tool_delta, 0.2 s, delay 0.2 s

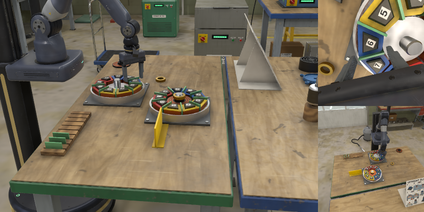R -133 574 1515, 0 100 0, -84 0 -54, 70. Base. Camera 641, -1 43 90, 100 3 0

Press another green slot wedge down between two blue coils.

R514524476500500505500 B500500500
